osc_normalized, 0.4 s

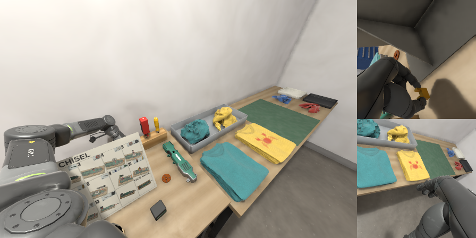R 331 -334 441, 0 0 -100, 97 26 0, 96, tips 15 -12 123, 21 106 124, 4 106 125, -13 107 122, -28 104 102. L 343 525 57, 31 -10 -95, 40 92 3, 8, tips 15 -31 124, 16 -63 125, 7 -45 63, -10 -42 56, -22 -41 51. Base. Head 29 35. Camera 67 43 647, 72 39 -58, 48 -88 0

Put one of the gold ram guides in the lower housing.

[0.000, 0.001, 0.000, 0.000, 0.000, 0.000, -1.00, 0.000, 0.000, 0.000, 0.000, 0.000, 0.000, 0.000, 0.000, 0.000, 0.000, 0.000, 0.000, 0.000, 0.000, 0.000, -0.004, 0.003, 0.463, 0.038, -0.013, 0.001, 1.00, 0.000, 0.000, 0.000, 0.000, 0.000, 0.000, 0.000, 0.000, 0.000, 0.000, 0.000, 0.000, 0.000, 0.000, 0.000, 0.000, 0.000, 0.000, 0.000, 0.000]
